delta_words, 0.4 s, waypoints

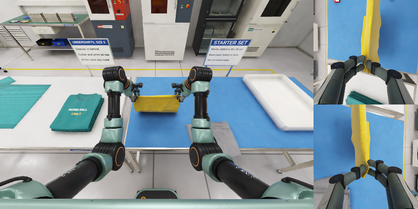R 127 510 492, -23 90 37, -1 -38 93, 1, tips 0 -8 142, 12 11 146, -12 10 145. L -121 511 492, 24 90 36, 0 37 -93, 0, tips 0 8 143, 12 -8 145, -12 -10 146. Base. Head 0 50. Camera 781, 0 77 64, 100 0 0

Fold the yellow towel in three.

R up 41 away 1 tipaway 8 ccw 1 tipleft 2 close 1t500515492i500484492m500487494 L up 41 away 1 tipaway 8 cw 1 tipright 3t500484491i500513494m500515493 B500500500
